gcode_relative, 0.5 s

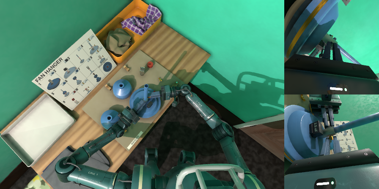R 503 201 117, -21 97 -11, 10 13 99, 12. L 455 238 117, 81 -59 1, 29 40 87, 9. Base. Camera 210 221 1059, 30 2 -95, 8 -100 0

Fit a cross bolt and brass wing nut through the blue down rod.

T1 G91 G1 X0.0 Y0.0 Z0.0 A0.0 B0.0 C0.0 S0.0
T2 G91 G1 X0.5 Y0.0 Z0.3 A37.3 B-24.0 C-8.2 S0.3
